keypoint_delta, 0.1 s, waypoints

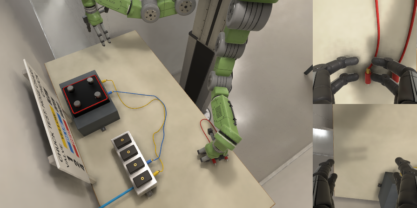R -310 709 860, 0 100 0, 65 0 -76, 126, tips 18 -74 147, 18 74 147, -18 74 147, -18 -74 147. L 270 891 238, 1 100 0, 97 -1 23, 23, tips 18 19 131, 18 -20 130, -18 -19 130, -18 20 131. Base. Camera 895, 1 86 51, 100 -1 0

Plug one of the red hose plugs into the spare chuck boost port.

R500500500 L490502501505500495495500501t500500500i500500500m500499500r500500500 B500500500
